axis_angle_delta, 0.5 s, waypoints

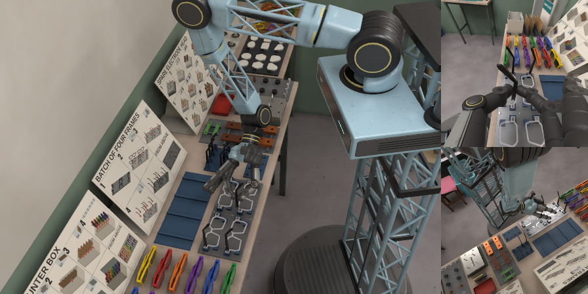R 451 23 154, 35 75 -56, 91 -41 2, 3, tips 0 -14 176, 30 105 172, 0 12 178, -30 98 175. Camera 528 1028 1390, -2 -71 -71, -99 10 -7

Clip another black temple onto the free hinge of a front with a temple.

position: 0.0 0.3 -4.3; rotation: -0.98 0.07 0.21 0.5; gripper: 0.0; thumb: 0.0 1.0 -0.4; index: 0.0 0.3 -0.2; middle: 0.0 -1.6 -0.7; ring: 0.0 0.0 0.0
